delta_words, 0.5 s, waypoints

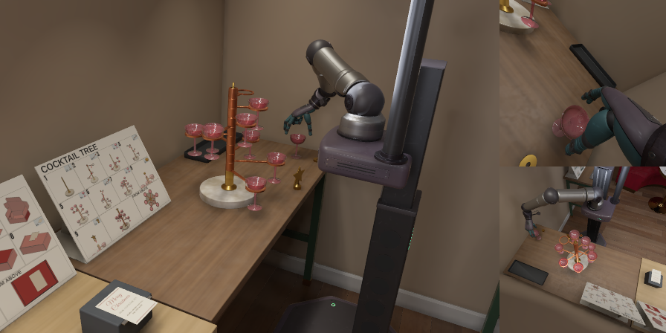R 260 651 1884, -1 100 0, -100 0 8, 95, tips 15 -8 124, 24 102 125, 6 101 126, -10 40 66, -21 39 59. Base. Camera 775, 2 41 91, 100 -6 0

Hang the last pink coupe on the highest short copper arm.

R right 2 down 22 away 2 open 1t500499500i500500500m500501500r500500500l500500500 B500500500
